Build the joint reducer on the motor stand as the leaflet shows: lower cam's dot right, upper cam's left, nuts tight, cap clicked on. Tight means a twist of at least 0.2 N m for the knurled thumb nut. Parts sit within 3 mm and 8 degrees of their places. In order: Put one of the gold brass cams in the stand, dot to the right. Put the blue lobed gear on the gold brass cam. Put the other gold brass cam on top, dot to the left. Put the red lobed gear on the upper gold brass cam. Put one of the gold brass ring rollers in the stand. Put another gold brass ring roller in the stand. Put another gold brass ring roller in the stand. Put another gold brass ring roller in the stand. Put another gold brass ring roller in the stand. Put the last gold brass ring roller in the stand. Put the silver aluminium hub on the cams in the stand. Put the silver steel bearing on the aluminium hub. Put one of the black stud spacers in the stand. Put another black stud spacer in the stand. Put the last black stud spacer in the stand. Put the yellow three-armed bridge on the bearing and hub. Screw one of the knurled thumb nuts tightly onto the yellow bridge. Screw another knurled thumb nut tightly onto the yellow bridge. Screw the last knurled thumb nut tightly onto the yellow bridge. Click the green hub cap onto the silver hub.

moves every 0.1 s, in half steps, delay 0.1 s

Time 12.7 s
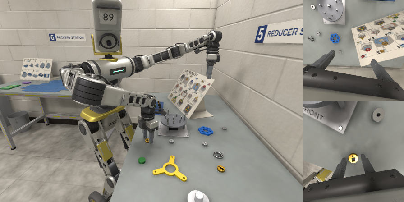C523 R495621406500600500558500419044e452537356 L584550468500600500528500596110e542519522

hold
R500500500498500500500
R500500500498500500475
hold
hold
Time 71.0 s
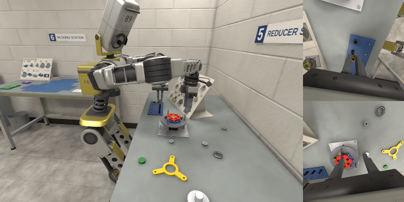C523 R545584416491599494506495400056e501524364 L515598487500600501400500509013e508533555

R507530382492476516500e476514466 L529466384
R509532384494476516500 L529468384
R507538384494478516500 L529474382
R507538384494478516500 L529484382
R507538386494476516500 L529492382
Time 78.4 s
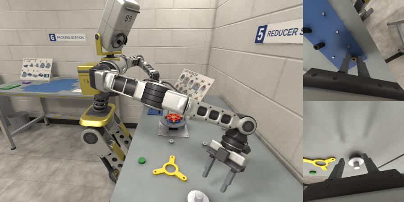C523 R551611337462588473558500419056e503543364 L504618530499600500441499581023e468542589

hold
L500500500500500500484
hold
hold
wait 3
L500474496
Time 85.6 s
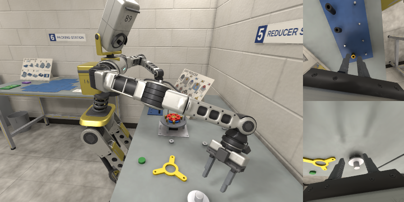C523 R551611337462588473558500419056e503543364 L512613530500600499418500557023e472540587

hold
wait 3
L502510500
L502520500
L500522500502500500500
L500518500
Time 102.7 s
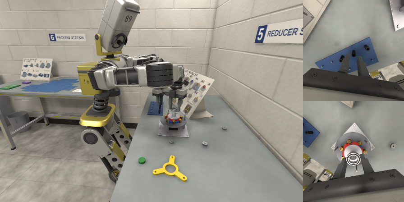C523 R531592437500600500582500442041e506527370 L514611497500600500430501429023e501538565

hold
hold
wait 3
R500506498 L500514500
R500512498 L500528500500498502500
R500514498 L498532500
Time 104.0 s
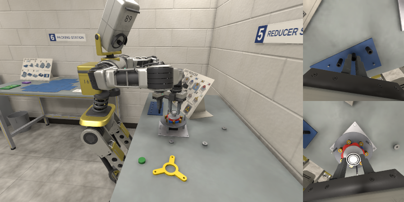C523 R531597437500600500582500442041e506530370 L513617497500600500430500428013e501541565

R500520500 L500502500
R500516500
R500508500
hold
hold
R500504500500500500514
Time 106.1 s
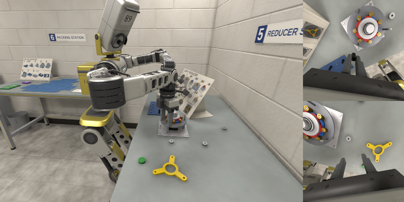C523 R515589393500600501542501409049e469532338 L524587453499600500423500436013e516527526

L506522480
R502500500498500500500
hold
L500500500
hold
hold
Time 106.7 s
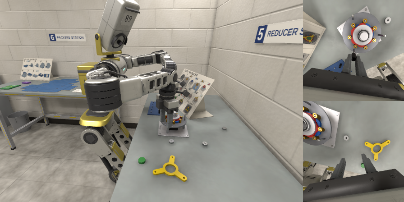C523 R515589393500600500542500409049e469532338 L524590452500600500423500436013e516528523

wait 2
L498506500
L498514500
L498514500
L500512500
L500520500
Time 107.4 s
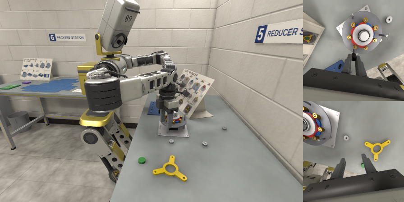C523 R515589393500600500542500409049e469532338 L524593452500600500423500436013e517529523

L500530498
L500534500
L500534500
L500532500498500500500
L500528500
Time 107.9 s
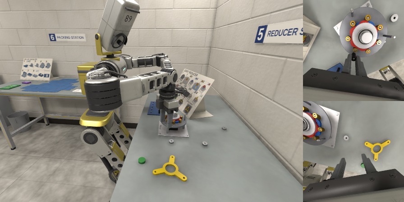C523 R515589393500600500542500409049e469532338 L524602452500600500423500436013e517534523

L500516500
hold
L500502500
hold
L500502500500500502514
L500502500500500502505
L500502500500500500500
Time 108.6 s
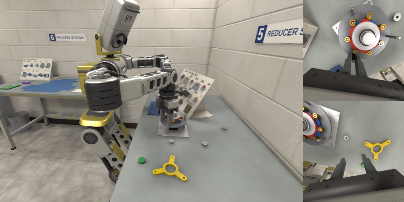C523 R515589393500600500542500409049e469532338 L524603452499600500423499436022e517535523

hold
R500500504500500500474 L500496500
R500500524500504500500 L500476500
R499502550500508500500e540486518 L500452504
R499504580500512500500e564476531 L504430516500502500500
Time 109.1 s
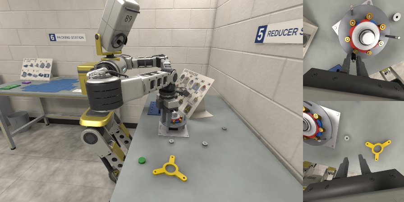C523 R515589399500600500539500408023e473531340 L524598452500600500423500436018e517533523

R499504602500516500500e587474551 L510424536500506500500
R497504612500518500500e595476567 L519448568500514500500
R499504616500518500500 L525480598500518500500
R499504618500518500500 L529498612500520502500
R497504618502520500500 L531504614502522502500e467500596
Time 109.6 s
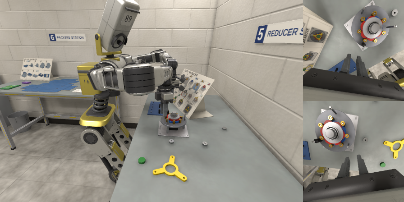C523 R515590429500600499524499403023e498525359 L529587472500600499415499447018e513528543

R497504616502520500500 L529504614502522500500
R497506616502518500500 L529502614500520500500
R499512616500518500500e551494613 L529504614500520500500
R499520614500518500500 L529504614502520500500
R499536608502518500500 L529504614502522500500
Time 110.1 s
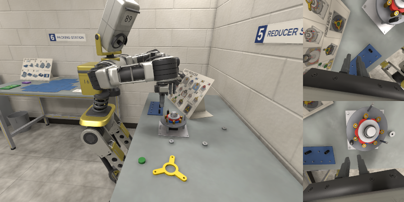C523 R514593460499600499506499400023e514524390 L537588503500600500407500464018e500530565

R499552600502516498500 L529504612500522500500
R499560594502514498500 L529504608500520500500
R499560584502512500500 L527502600502518500500
R501554554500510500500 L521502576502514500500
R502542524 L513502550500510500500
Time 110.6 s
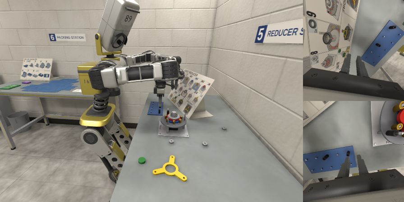C523 R513606483499600500494500400023e517534414 L544589529499600500402499480018e489533577

R502522506 L506500524
hold
hold
hold
R500500500
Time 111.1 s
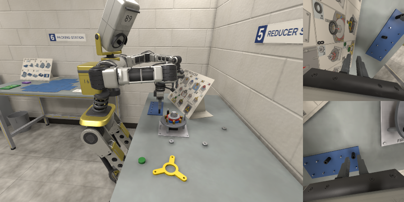C523 R513610484500600500493500400023e517535415 L545589534499600500401499483018e488533578

hold
hold
R500514500
R502528502
R502532502
R500528500
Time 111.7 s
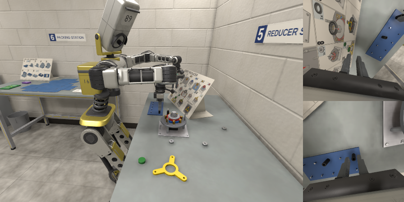C523 R514615485500600499493499400023e517538416 L545589534499600500401499483018e488533578

R500516500502500500500
hold
hold
R498500500500500500484
hold
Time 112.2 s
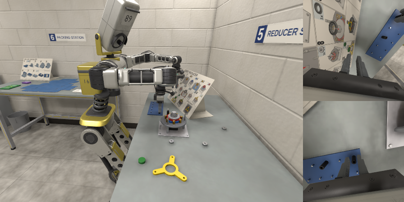C523 R513617485500600500493500400013e517539416 L545589533499600500401499483018e488533578

hold
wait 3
R502476498
R506448492 L498502498500500500505
R522428468 L484510486
R537422444 L468520472
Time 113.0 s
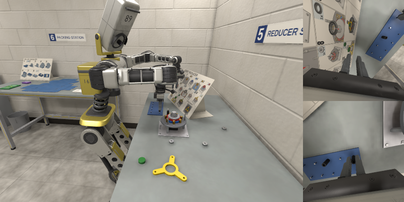C523 R514610483500600500493500400013e517534412 L544589533500600500401499483023e488533578

R549420429500502500500 L449534455e494502504
R553424421e487454420 L433544443
R557434415 L423546435500500500500
R561448409 L421548433
R565470403498502500500 L425548435500500500500
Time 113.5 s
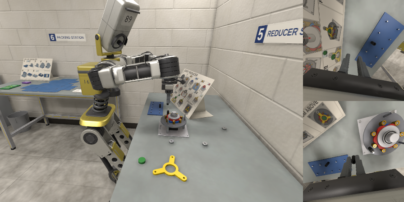C523 R529590463500600501492501400013e514524390 L528600519500600500401500483023e488535578

R567484401 L433544441
R567494403 L454540463
R561500409500502500500 L478534482
R541514439 L492520494
R520526470
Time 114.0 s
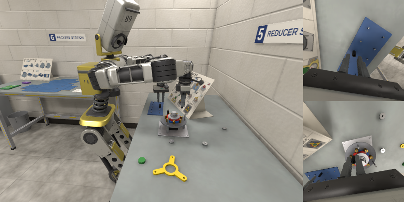C523 R546588436500600501490501400013e509526375 L515610508500600500401500483023e492540574

R508520490 L500502500
hold
hold
hold
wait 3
R500508502 L500512500
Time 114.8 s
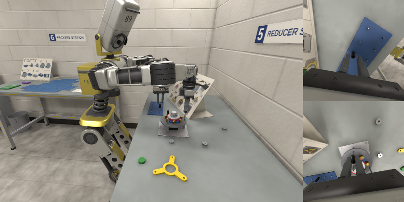C523 R547590435500600500490500400013e509527375 L515611508500600500401500483023e492540574

R500514502 L500526502
R500514500 L500530502
R500512500 L500524500500500498483
R500520500 L500514500
R500528500 L500506500
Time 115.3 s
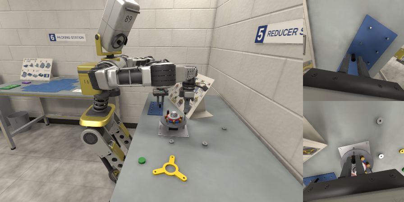C523 R547593435500600500490500400013e509529375 L515617508501600500401501483013e493543574

R500534500
R500536500
R500532500
R500528500
R500516500
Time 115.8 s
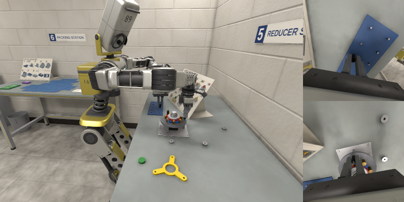C523 R547602435500600500490500400013e510533375 L515617508501600500401501483013e493543574

R500506500
hold
hold
R500504500500500500514
R500504500500500500505
hold
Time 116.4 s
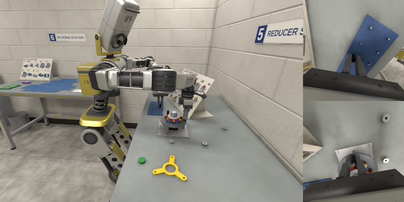C523 R547604435500600500490500400027e510534375 L515617508501600500401501483013e493543574

hold
R500484500 L500490500
R502458500 L500468496
R498430494 L502446476
R492410484500498500500e486452486 L505438442
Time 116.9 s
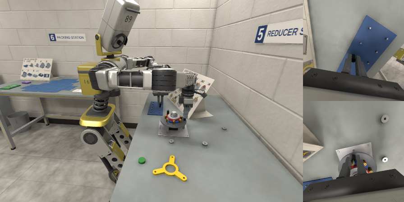C523 R547598435500600500490500400018e509530374 L515612507501600500401501483013e494540573

R481424456500492500540 L507440414
R467462416500488500540 L507446400
R457494391500484502540 L507450392e561470407
R453508383500484502520 L507452390
R453522387498484500500 L507452392
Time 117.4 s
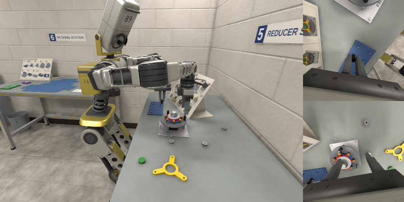C523 R538586412500600501502501400078e494527355 L518595479501600500401501483013e510533550

R453536389498484500500e415524427 L507454392
R455552393500484502500e413526437 L509462390
R457562397500484502500 L509474386
R459566401498486500500 L509484386
R459566401500486500500 L509490384
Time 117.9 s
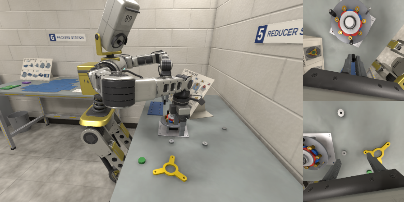C523 R527598386500600500515500401078e471535339 L519587452500600501401500483013e517528520

R459564401500486500500 L509494384
R461564402498486500500 L509498390
R469556422498488500500 L507508414
R479548454 L505522452
R492532480500498500500 L504526482
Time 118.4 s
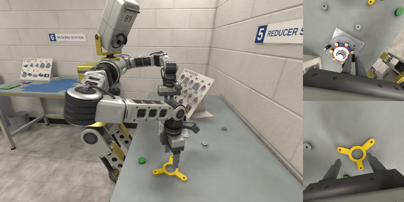C523 R518615362500600500527500404078e454540334 L521587424500600501401500483013e513530495

R498514494
hold
L502500500
L502500500
hold
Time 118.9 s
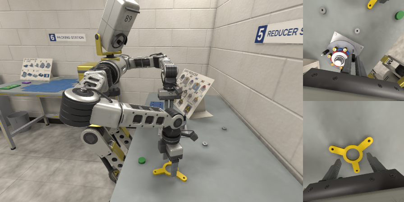C523 R517618361500600500527500404078e454540334 L522589423501600500401501483013e513531495

hold
hold
R502510500 L500508500
R502518502 L500514500500500502500
R500522502 L500516500
R500518502500500500475 L500514500
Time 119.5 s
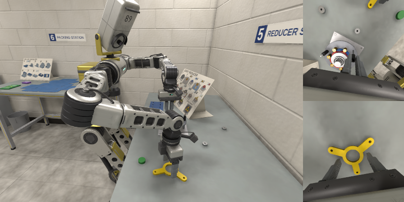C523 R517621361500600500527500404078e455540334 L522592423500600500401500483013e513533495

R500510500 L500520500
L500528500
L500532500
L500534500
L500534500
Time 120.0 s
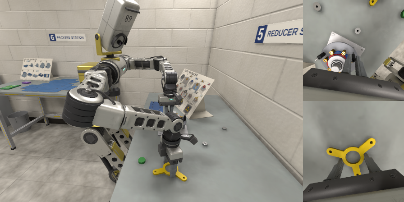C523 R517622361500600500527500404061e456541334 L522599423500600500401500483013e513536494

L500530500
L500518500
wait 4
R500502498
R500504498
hold
hold
L500504500500500500514
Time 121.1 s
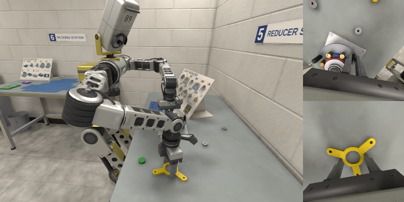C523 R517622361500600500527500404061e456541334 L522603423500600500401500483013e513538494

L500504500500500500506
hold
hold
R500492504500498500500 L502484498
R502470512500496500500 L502458498
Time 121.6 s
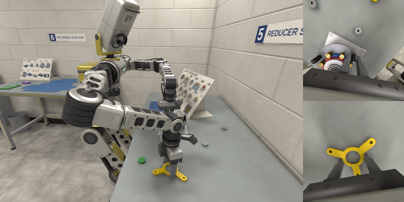C523 R517621361500600500528500404061e455541334 L522602423500600500401500483019e513538494

R506446534500490500500 L504434514500490500500
R513434566500484500500 L510422538500468500500
R517428590500478500500 L519438566500444500500
R517428598500474500500 L527472588500422500500
R517430598500474500500e568468523 L531496602500410502500
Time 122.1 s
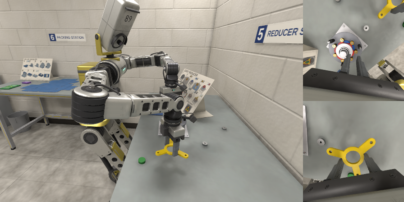C523 R520604379501600500543500410061e463538336 L526587436501600499415500447019e516529508

R517430598500474502500 L531502606502408502500
R519440604500474502500 L531504606502406500500
R519460612500472500500 L531504604502406500500
R521476616500470500500 L531504606500406500500
R521488618502468500500e591478573 L531502606500406500500
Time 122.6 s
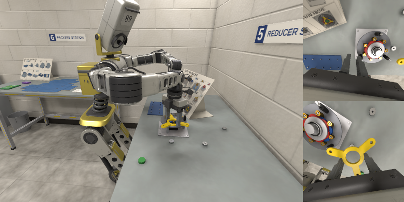C523 R526590412500600499567500426061e487530348 L535588468500600500497500400019e515527534

R519494618502470500500e583476579 L531502604500408502500
R519494614502472500500 L531504604502408502500
R517504592502476500500 L529504606502408500500
R511518556502484498500 L529502604502408500500
R504522524 L527502590500418500500e467494556
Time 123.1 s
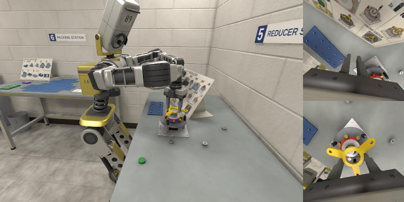C523 R530592435500600500581500442061e505527368 L543588496500600500574500433019e506527556

L521502568500438500500
R500502500500500500500 L513500542502462500500
L506500518502484500500
hold
hold
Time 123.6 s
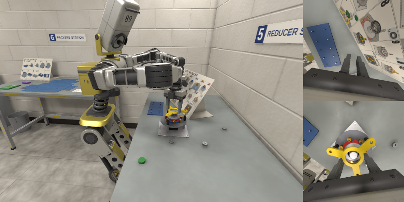C523 R530593435500600500581500442061e505528368 L545589504500600500588500452019e503527561

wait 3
R502508500
R502514500
R500514500
R500510500
R500512500
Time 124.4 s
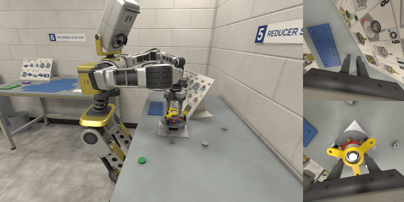C523 R530595435500600500581500442061e505529368 L545589504500600500588500452019e503527561

R500514500
R500516500
R500516500
R500510500
hold
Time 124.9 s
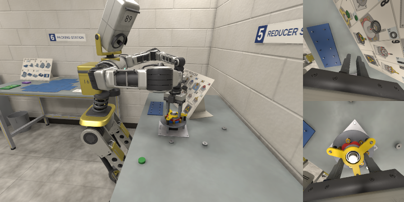C523 R530599436500600500581500442061e506531369 L545589504500600500588500452019e503527561

hold
R500502500500500500514
R500502500500500500510
R500502500
hold
R500486498
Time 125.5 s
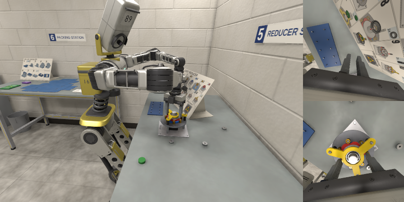C523 R530599436500600500581500442071e506531369 L545589504500600500588500452019e503527561

R500460498500496500500
R498448482500476500468
R491456456500444500500
R489472438500422500500
R487490432498414500500
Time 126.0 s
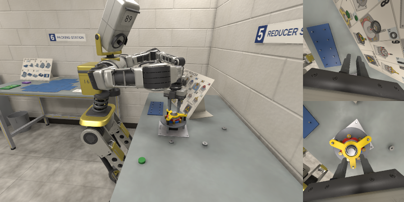C523 R529589429500600500594500467039e500528361 L545589504500600500588500452019e503527561

R487500432498410500500e455506451
R489504430500408502500e449506449
R489512430500410502500e451512457
R489526434500412500500e449520457
R491540448500430500500
